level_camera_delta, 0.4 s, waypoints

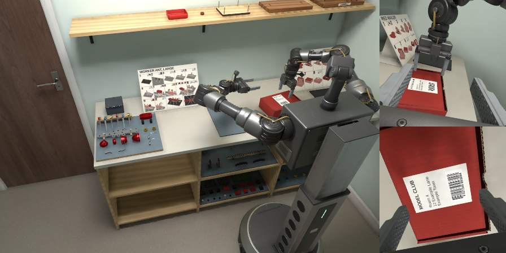R 653 1084 1581, -1 100 2, 39 3 -92, 96. L 406 949 1479, 95 5 30, 30 -1 -95, 80. Base. Camera 2037, 0 66 75, 100 0 0

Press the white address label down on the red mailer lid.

R543465501500500500504 L500499500 B500500500
